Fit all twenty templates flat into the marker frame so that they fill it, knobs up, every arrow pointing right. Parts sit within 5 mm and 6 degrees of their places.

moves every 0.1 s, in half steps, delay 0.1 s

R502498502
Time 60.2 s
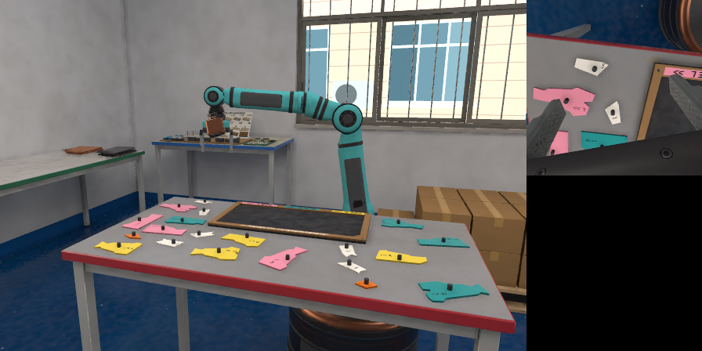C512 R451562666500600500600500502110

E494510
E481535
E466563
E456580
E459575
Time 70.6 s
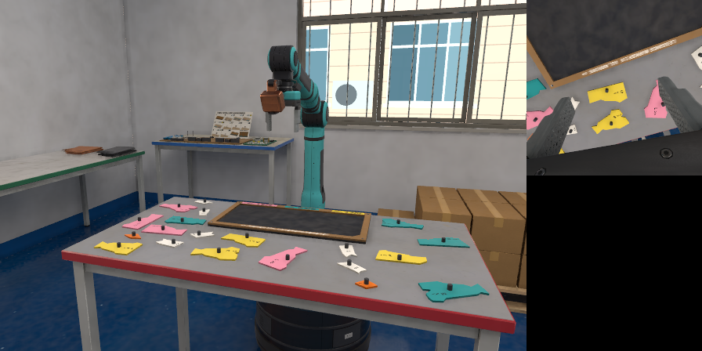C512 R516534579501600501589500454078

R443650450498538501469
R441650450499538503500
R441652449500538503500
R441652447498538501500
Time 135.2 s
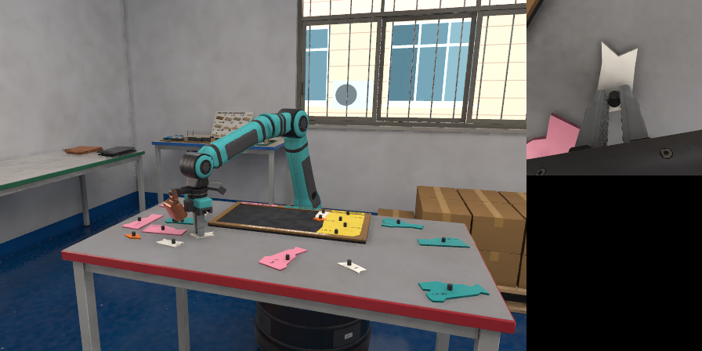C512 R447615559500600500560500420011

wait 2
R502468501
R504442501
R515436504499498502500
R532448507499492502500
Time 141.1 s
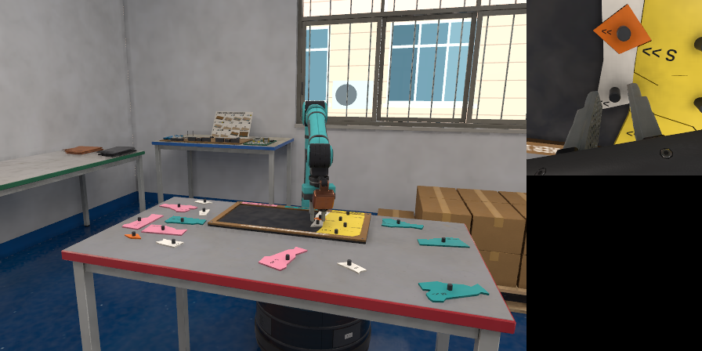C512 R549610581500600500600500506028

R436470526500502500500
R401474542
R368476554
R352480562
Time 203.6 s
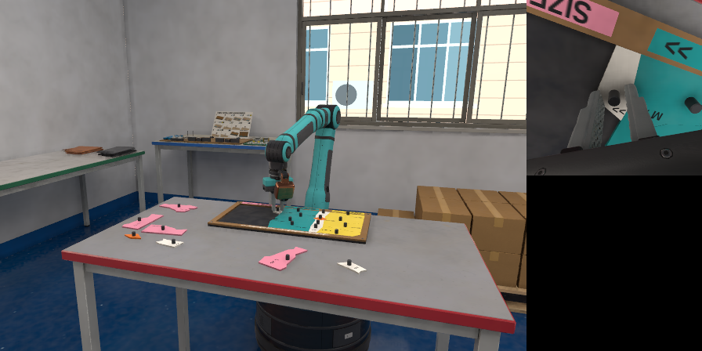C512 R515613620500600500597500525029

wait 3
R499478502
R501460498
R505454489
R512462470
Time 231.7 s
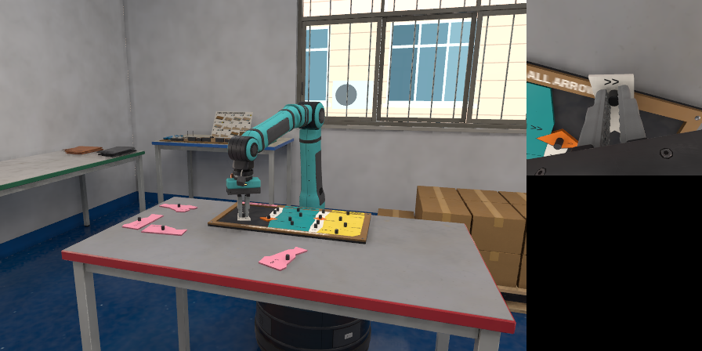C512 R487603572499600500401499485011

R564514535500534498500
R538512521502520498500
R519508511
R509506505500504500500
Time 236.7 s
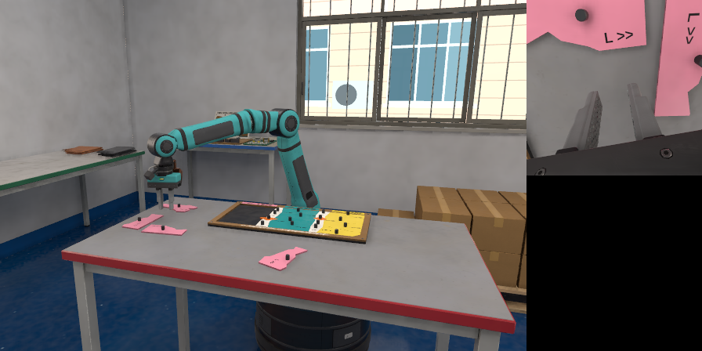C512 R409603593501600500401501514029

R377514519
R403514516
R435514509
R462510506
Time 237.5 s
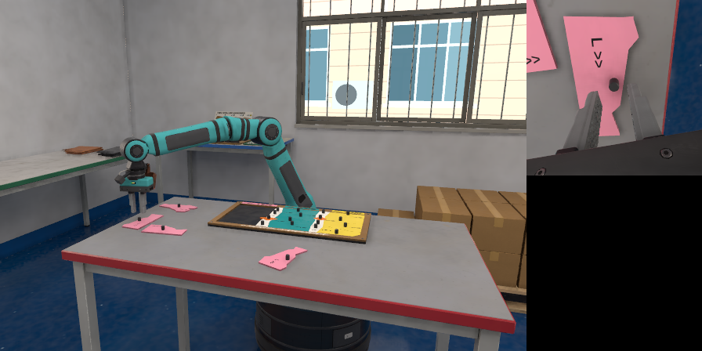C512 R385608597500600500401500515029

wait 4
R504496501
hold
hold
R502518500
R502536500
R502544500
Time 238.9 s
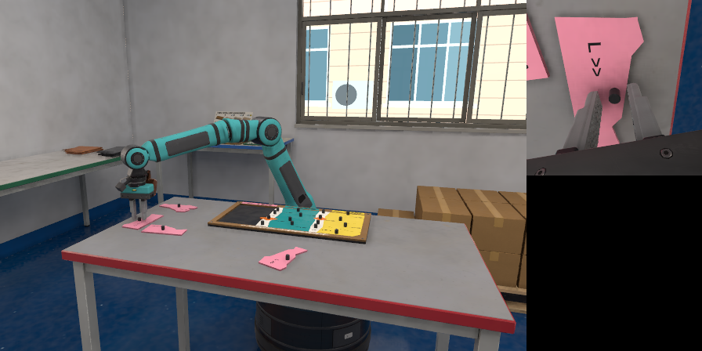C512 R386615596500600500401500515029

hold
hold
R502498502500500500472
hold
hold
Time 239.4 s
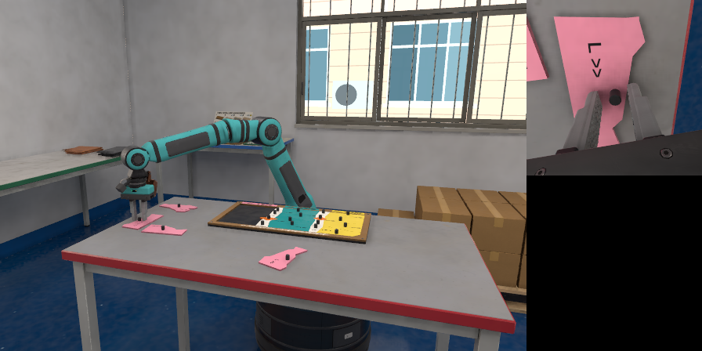C512 R386615596500600500401500515020

hold
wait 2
R502468500
R504442501
R515434504500494500500
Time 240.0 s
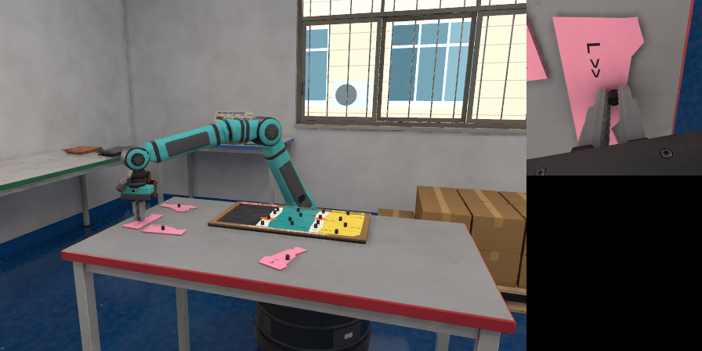C512 R386615597500600500401500515011

R534446509500486500500
R574462522500470500500
R615468532500454500500
R650472544498438500500
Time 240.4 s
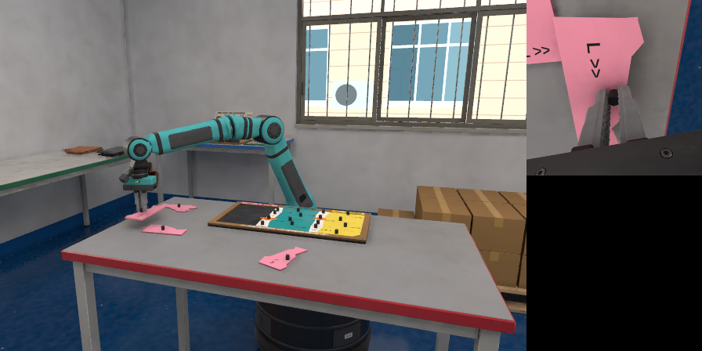C512 R390606598501600501400501508011

R671474547498430500500
R677482551500426500500
R680486552500426500500
R681490552500424500500
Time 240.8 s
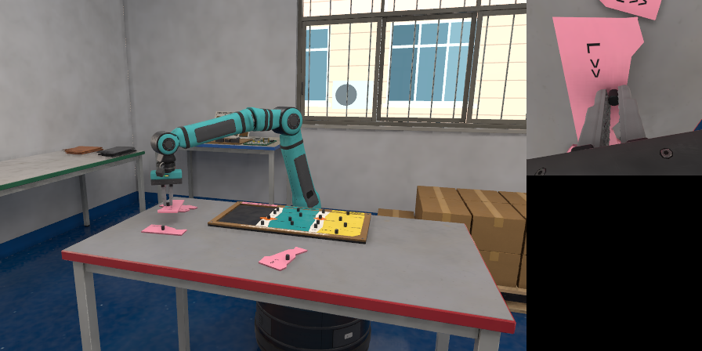C512 R415602605500600500404500473011

R682494552501424498500
R681496551501424498500
R683500552501424498500
R682502552500424500500
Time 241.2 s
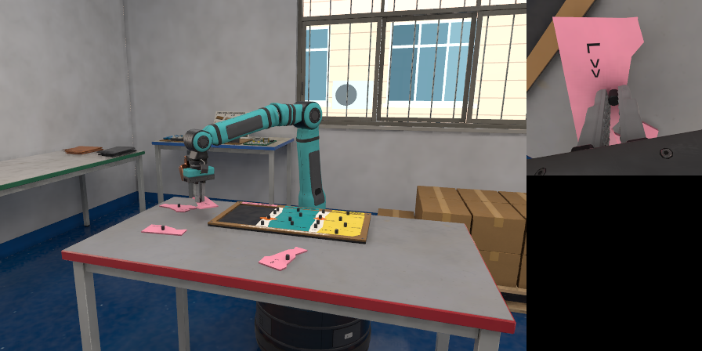C512 R443602613500600500424500435011

R680504553499426499500
R672506550499428498500
R659510546501434497500
R634512538501444497500
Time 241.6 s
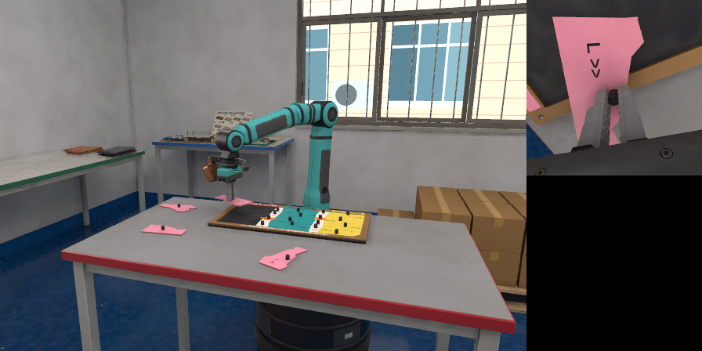C512 R472603621499600500457500410011

R605514531501456497500
R570514522499470498500
R544512513
R521510507500492500500
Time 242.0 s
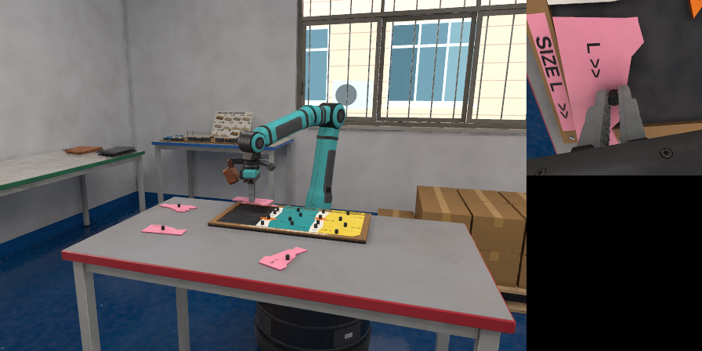C512 R491605626500600500483500401011

R510508502
hold
hold
R500498502
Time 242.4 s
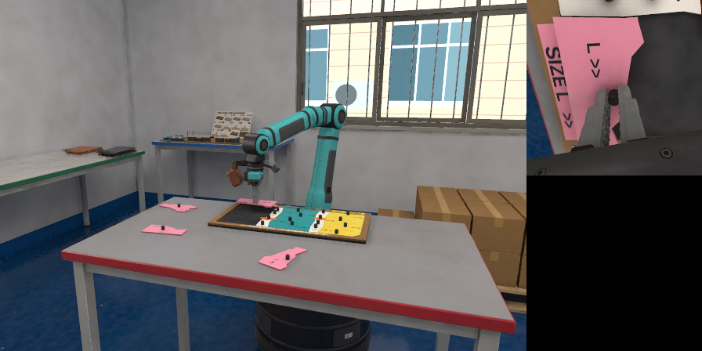C512 R494607627500600501487501401011

hold
hold
hold
hold
R498498502
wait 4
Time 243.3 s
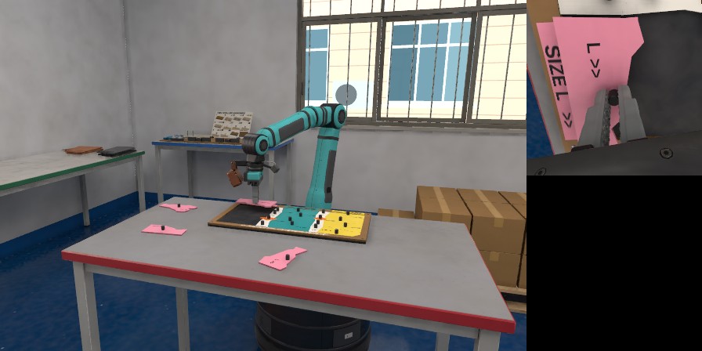C512 R493607627500600501487501401011

R502510500
R502520500
R502526500
R500524502
R502518502
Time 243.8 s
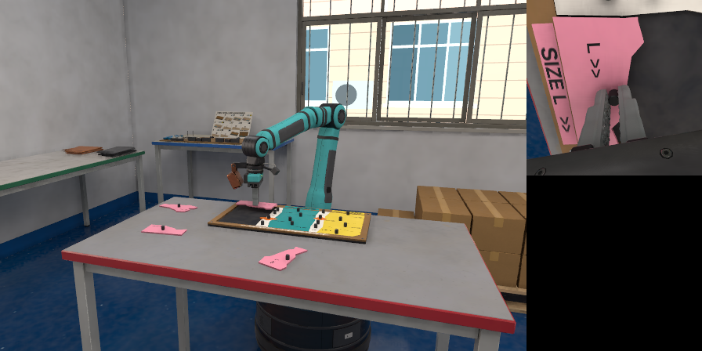C512 R493610626500600501487501401011

R503514504
hold
R501504504
hold
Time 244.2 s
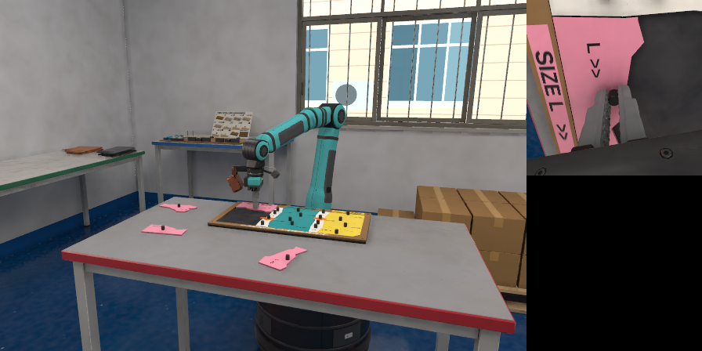C512 R493613627500600501487501401011

R500500502
hold
hold
R502498502500500500517
hold
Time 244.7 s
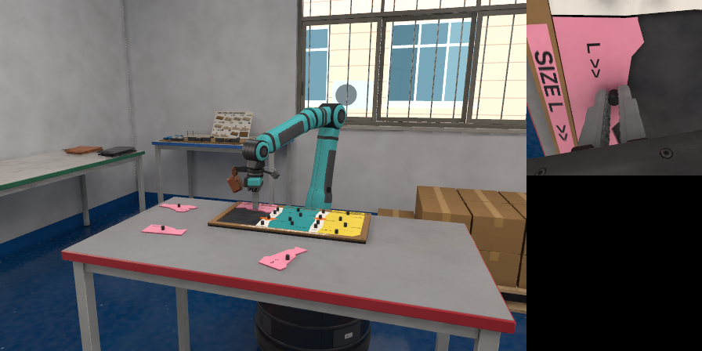C512 R493613627500600501487501401011

hold
hold
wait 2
R500478500
R500462498
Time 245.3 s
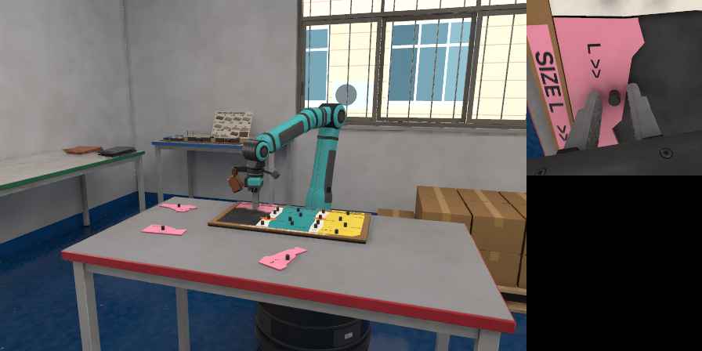C512 R494613627500600501487501401028

R503454490
R508462473
R515472433
R522476394
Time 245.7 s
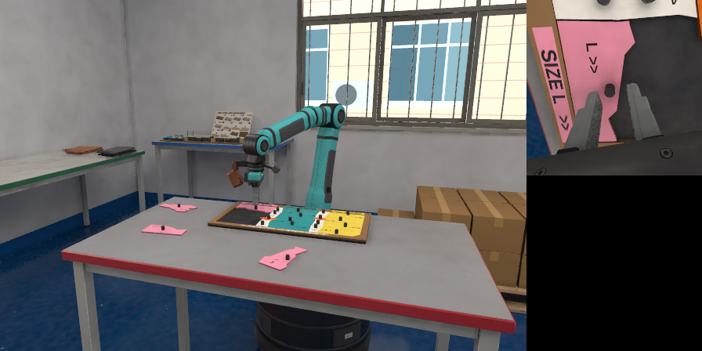C512 R494607624500600501487501401028

R529478361
R535480344
R538484335
R540488331498502498500
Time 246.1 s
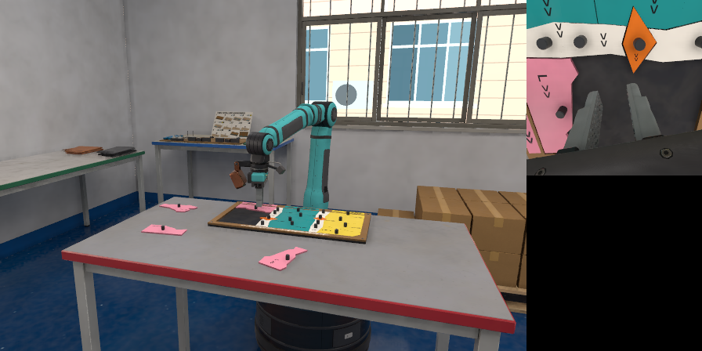C512 R498603603499600501487501401028

R539492329
R539494329
R539498329
R538500329
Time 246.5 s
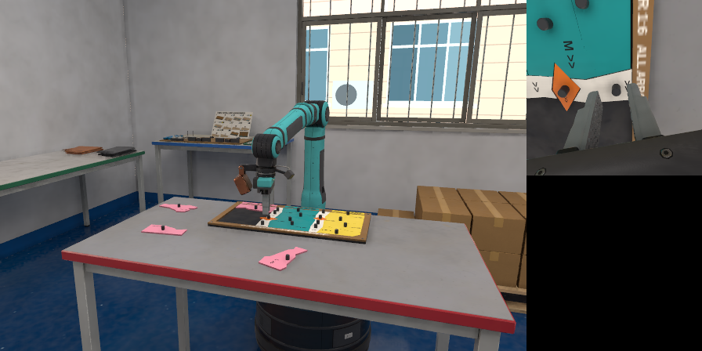C512 R504602576500600501486501401028

R539502331
R539502331
R538504331
R539508331
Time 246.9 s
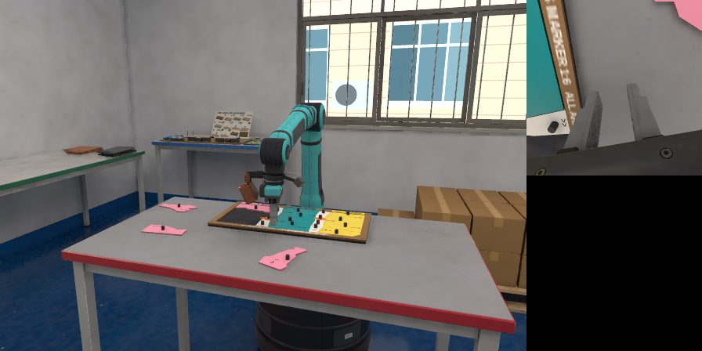C512 R510603548500600501486501401028

R536510337
R533514350
R527514375
R522516402498502500500
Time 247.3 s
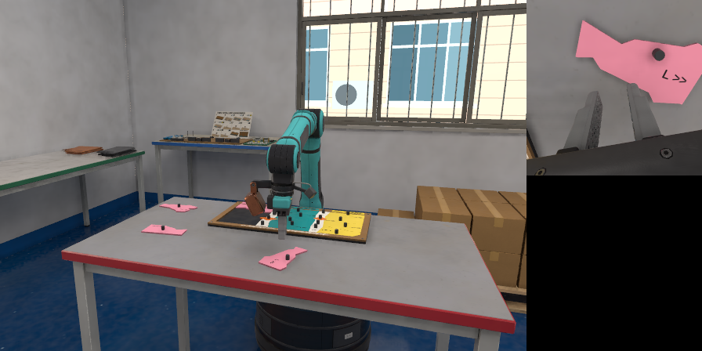C512 R516604522500600501486501401028

R515514435
R511512462
hold
R501502494
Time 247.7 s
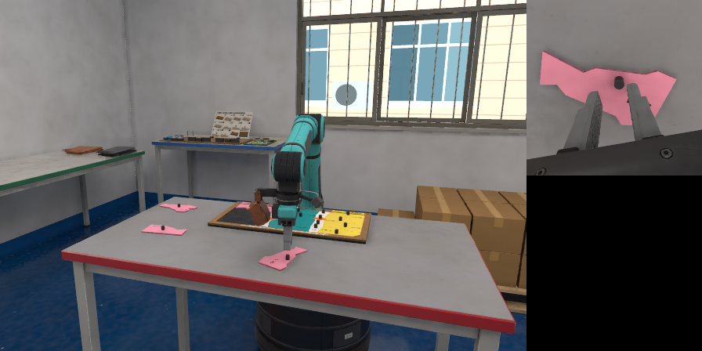C512 R518607512500600501485501401028

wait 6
R498496502
hold
hold
R498518500
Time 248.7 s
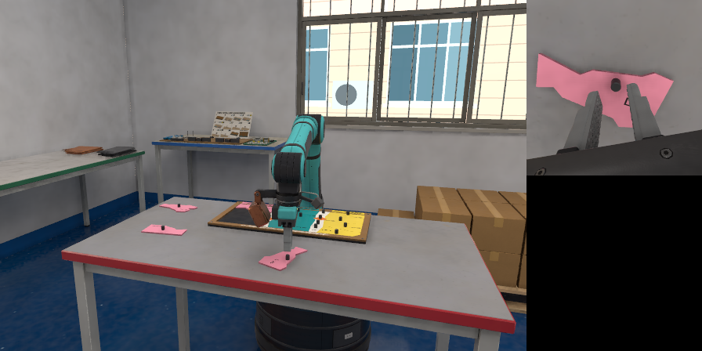C512 R518608511500600500485500401028

R498536500
R500544500
R500536500
R500522502
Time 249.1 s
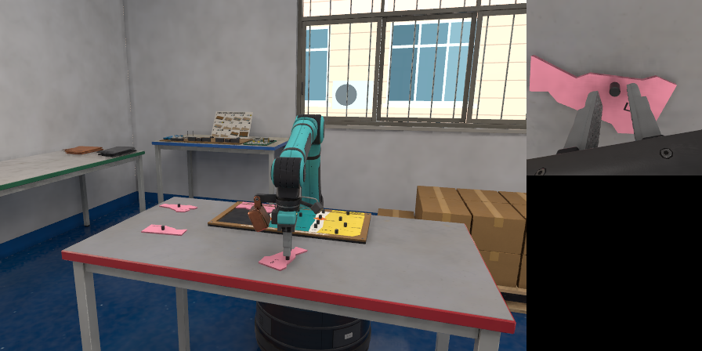C512 R518612511500600500485500401028

hold
hold
hold
hold
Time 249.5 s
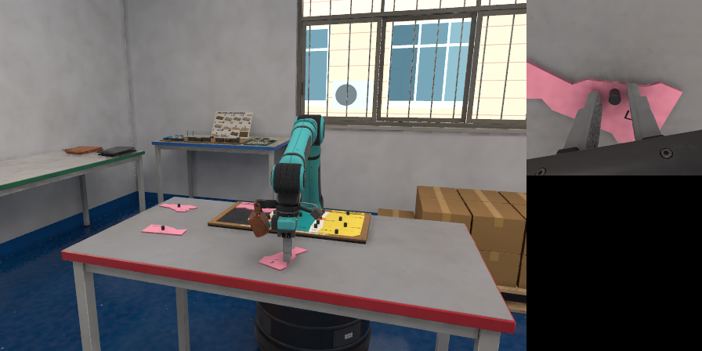C512 R518615511500600500485500401028

R500498502500500500472
hold
hold
hold
hold
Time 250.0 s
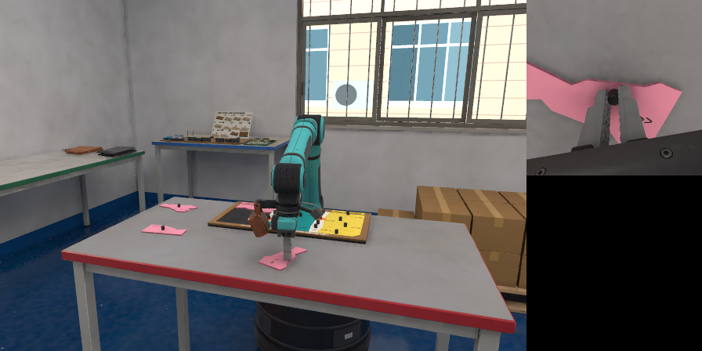C512 R518615511500600500485500401011

hold
R500468502
R498442502
R496434513500504500500
R491448532500510500500
R476464570500522500500
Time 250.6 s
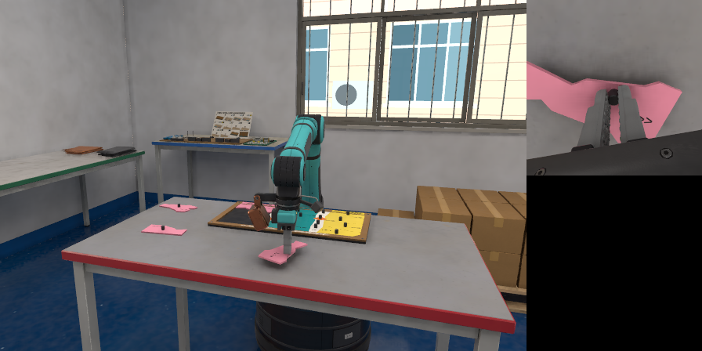C512 R518609511500600500485500401011

R464470610500536500500
R453472644500546500500
R447476664500552500500
R445482672500556500500
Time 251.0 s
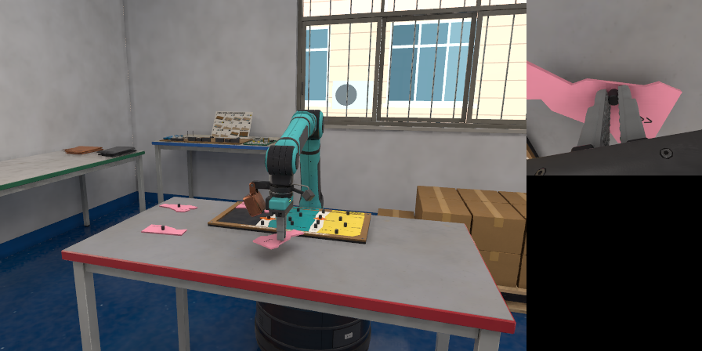C512 R513604525500600500469500405011

R442488675502558499500
R443492675503558501500
R443494674503556501500
R443496673501556502500
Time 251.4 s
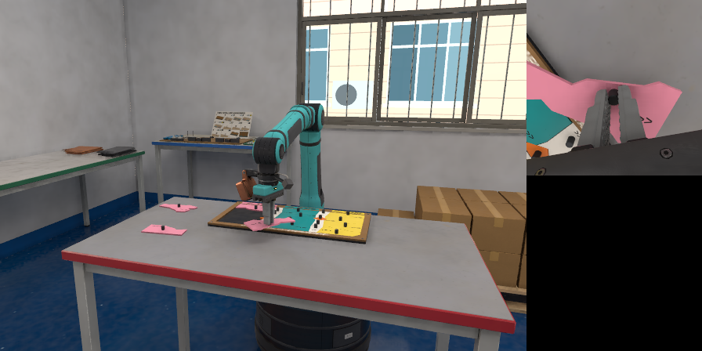C512 R504602552501600499441500419011

R444500675501556502500
R444502676501558501500
R445506673502558501500
R445508665502554501500
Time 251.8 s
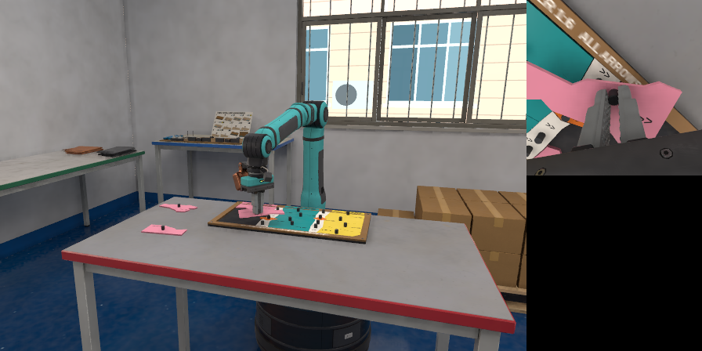C512 R495602580501600499419500442011

R449510654503550502500
R458514629504542502500
R468516603504534502500
R478514569502522501500
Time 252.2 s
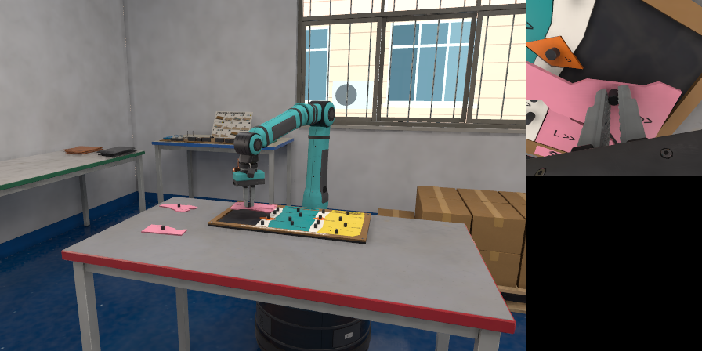C512 R487604605500600499406500467011

R486512542502514501500
R494510521
R498508510
hold
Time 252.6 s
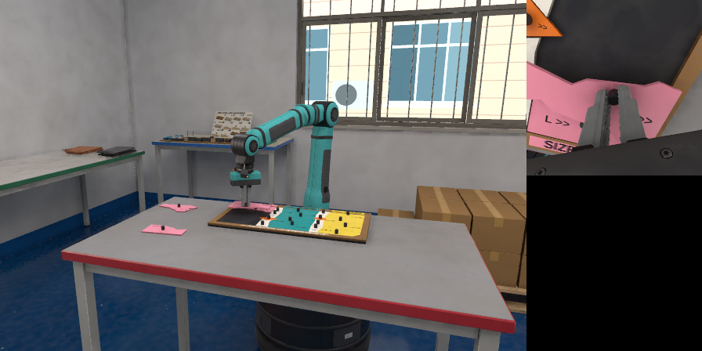C512 R484606614500600500403500477011

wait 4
R502498500
hold
hold
R503510503
R503522503
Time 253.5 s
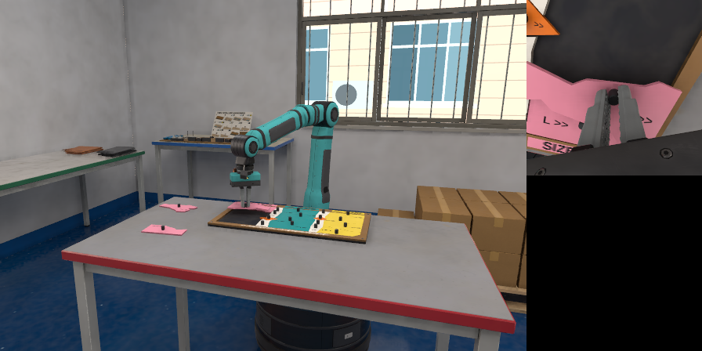C512 R484607614500600501403500478011

R503528503
R502524500
R502518500
R501512502
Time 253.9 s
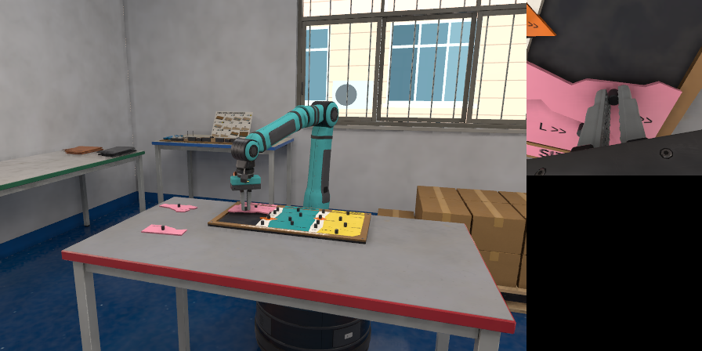C512 R484611614500600501403500478011

hold
R501504506
hold
hold
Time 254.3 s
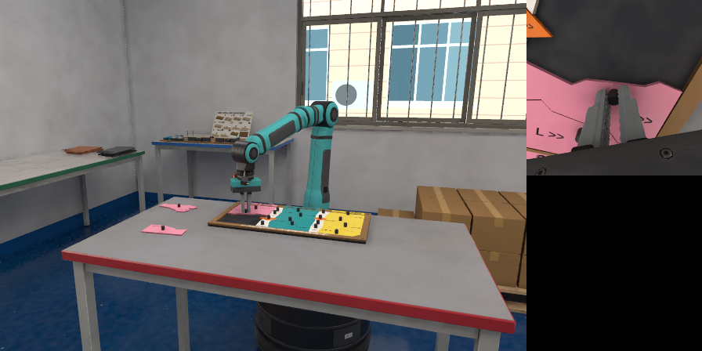C512 R484613614500600501403500478011

R501498502
hold
hold
R502498500500500500517
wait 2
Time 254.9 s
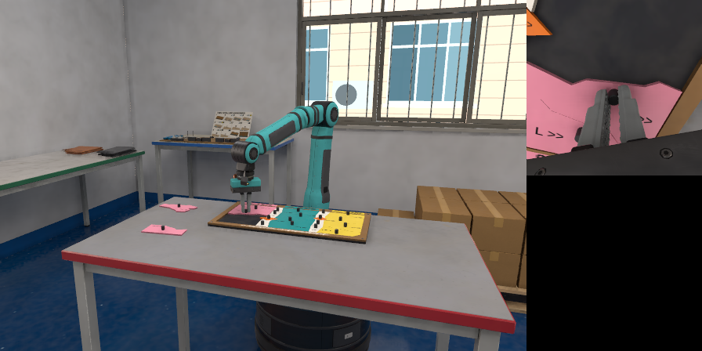C512 R484613614500600501403500478017

R501498502
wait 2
R501478502
R500462502
R488456506
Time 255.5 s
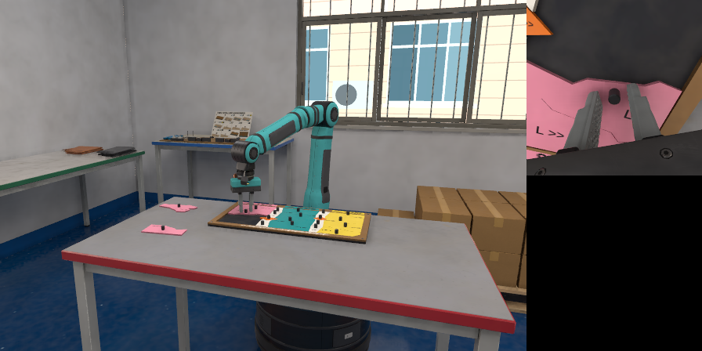C512 R484612615500600501403500478028

R473464510
R437472524
R401476537500502500500
R367478549
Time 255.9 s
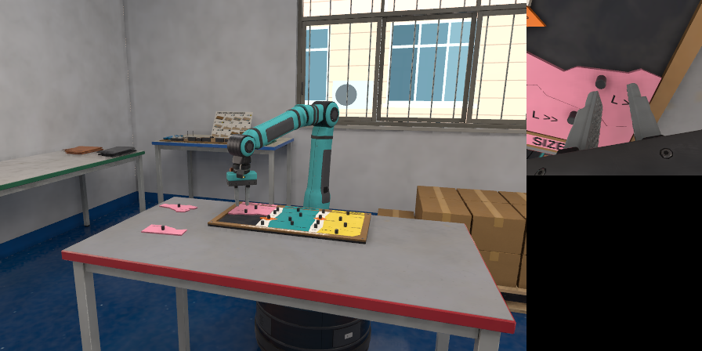C512 R478606616500600500403500477028

R350482556
R343488561
R341494561500502502500
R339498562
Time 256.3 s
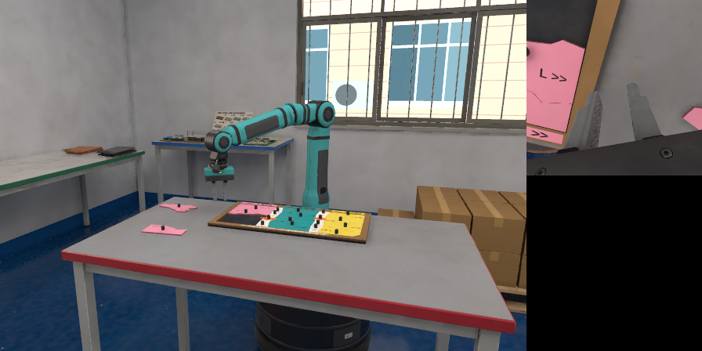C512 R455604625501600500402501478028

R341502561
R346506559502502502500
R360508554
R382510546
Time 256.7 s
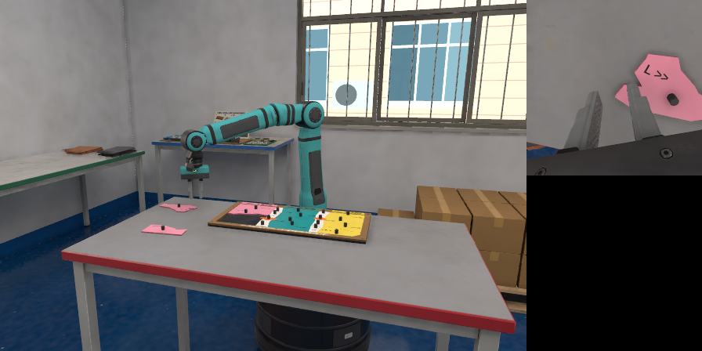C512 R430604634501600500402501479028

R407512536
R437512526
R464512515
R484506509
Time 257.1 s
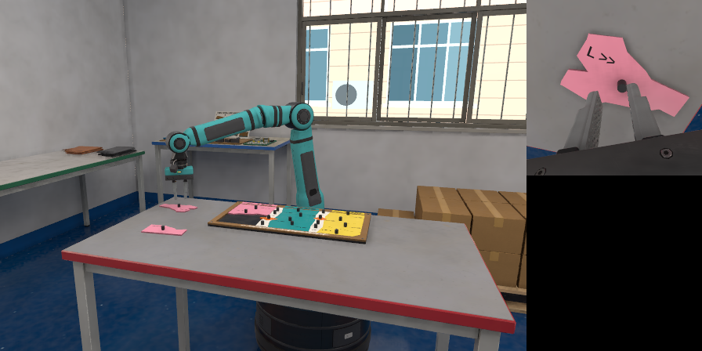C512 R415607640501600500402501480028

R495502503
hold
hold
hold
R502518500
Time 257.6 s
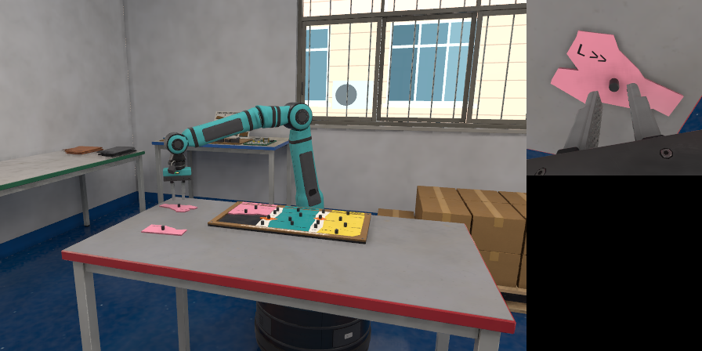C512 R413608640500600500402500480028

R502536500
R502544500
R502536500
R504520503
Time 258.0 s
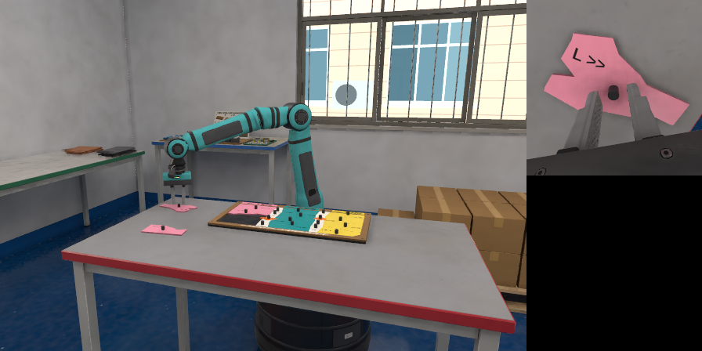C512 R413613640500600501402500480028

R502508502
hold
R502498500
hold
hold
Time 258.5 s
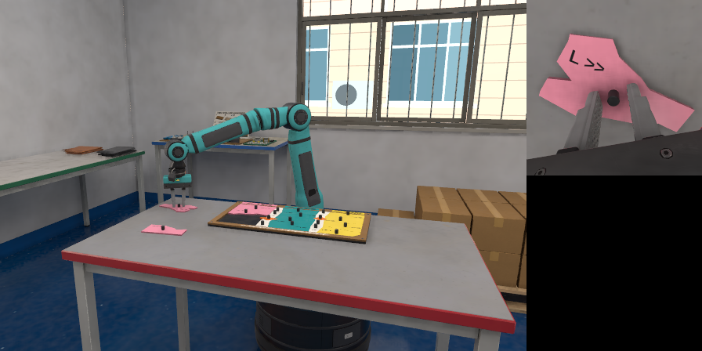C512 R413615640500600500402500480028

hold
R502498500500500500472
hold
hold
hold
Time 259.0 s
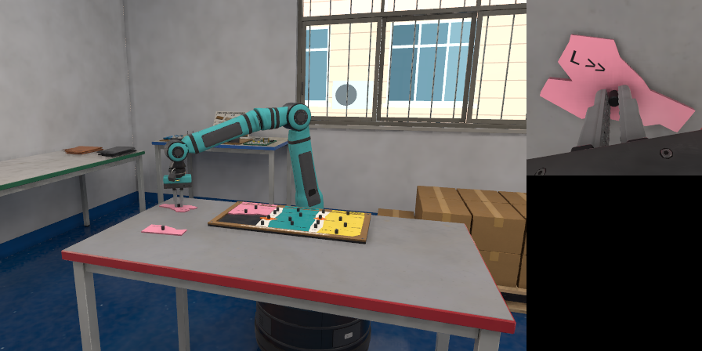C512 R413615640500600501402500480011

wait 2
R502468502
R504442501
R513434495
R531448486
R568464467500496500500
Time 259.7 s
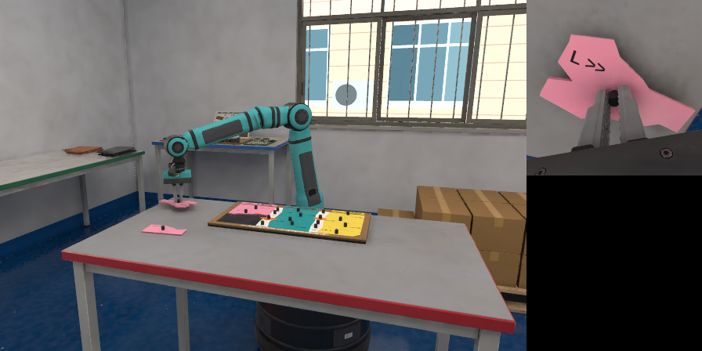C512 R413609640500600501402500480011

R607472449500494500500
R641474432498492500500
R659480422498492500500
R665486417499490498500
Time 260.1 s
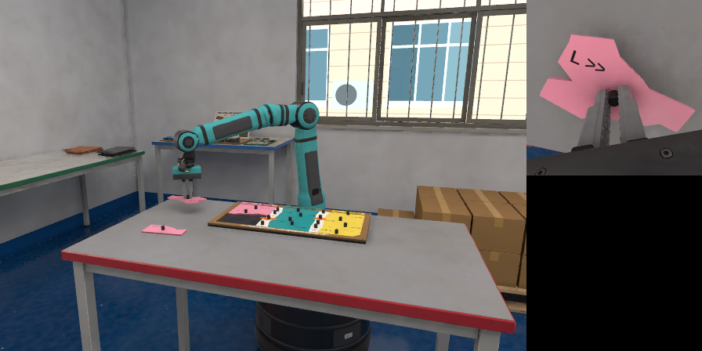C512 R427604633500600501403500477011

R667492415499490498500
R668498415499490498500
R668502418498490499500
R662506422498492499500
